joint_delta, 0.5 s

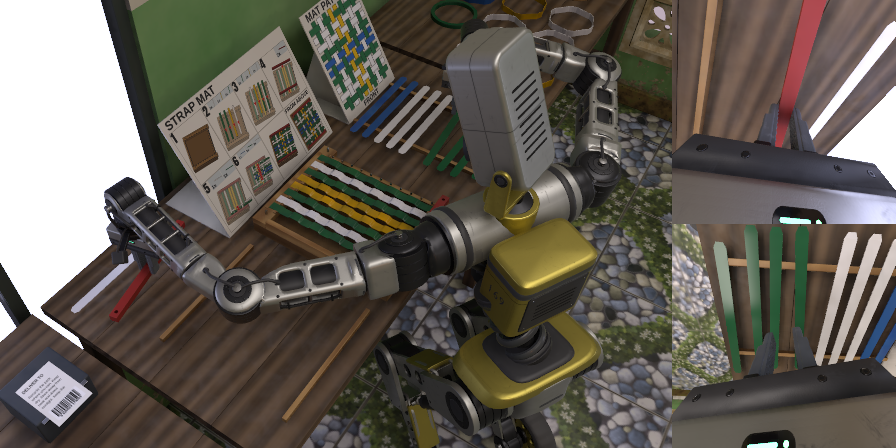R joints 98 45 -82 99 -82 103 -79, 446 -198 102, -1 0 -100, 71 70 0, 25. L joints 69 78 -50 61 77 -104 -69, 382 625 52, 0 0 -100, 75 66 0, 17. Torso joints 235. Base. Camera -579 691 1206, 58 -30 -76, -46 -89 0

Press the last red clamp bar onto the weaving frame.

R499500500500500500500500 L453692493761658510535483
